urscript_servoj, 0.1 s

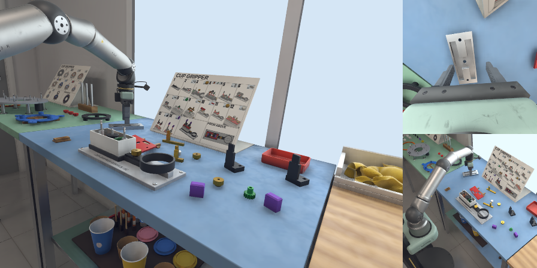R joints -18 57 7 52 -6 72 52, 686 241 46, -1 0 -100, -48 -88 1, 76. Torso joints 475. Base. Camera 116 -573 246, 79 56 -25, 59 -80 8
servoj([-0.3069, 0.9943, 0.1176, 0.9126, -0.1048, 1.2480, 0.9098])
rq_move(79)
set_torso([0.475])
set_base([0.000, 0.000, 0.0000])

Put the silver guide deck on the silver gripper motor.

servoj([-0.3147, 1.0405, 0.1254, 0.8342, -0.1110, 1.2727, 0.8720])
